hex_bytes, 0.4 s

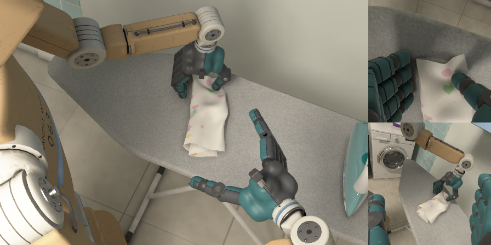R 157 1034 534, -48 34 81, 74 -34 58, 156, tips 0 -96 181, 43 93 184, 14 93 184, -14 93 184, -43 93 184. L 112 1331 935, -2 100 1, 100 2 -9, 71, tips 0 53 180, 43 -44 183, 14 -44 183, -14 -44 183, -43 -44 183. Camera 2240, 4 86 51, 100 -5 0

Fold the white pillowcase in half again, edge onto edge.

7FD8027FF8008008000008008008008008008008008008008008008008008008008007FF8008008008008F38007B1809800800800800800800800800800800800800
